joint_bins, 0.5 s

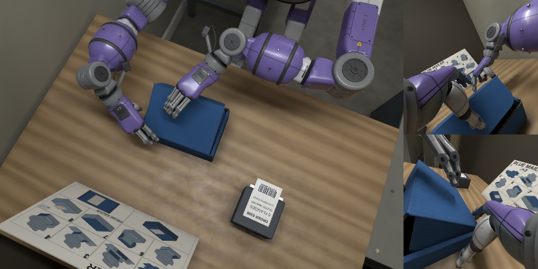R joints 88 33 -30 56 82 -83 -39, 626 -230 867, -17 22 -96, 66 75 5, 96, tips 15 -12 123, 24 106 124, 6 107 125, -10 40 66. L joints 114 14 -90 107 26 -70 86, 542 -146 950, 30 -26 -92, -87 31 -37, 91, tips 16 7 124, 21 -100 126, 4 -99 126, -12 -100 122. Torso joints 367. Base. Camera 850 54 1792, -27 -12 -96, -38 92 -1

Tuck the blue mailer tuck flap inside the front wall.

128 128 128 128 128 128 128 254 128 128 128 128 128 128 128 128 128 128 128 128 127 127 128 126 127 129 128 205 128 126 128 128 128 128 128 128 128 128 128 128 128 128 128 128
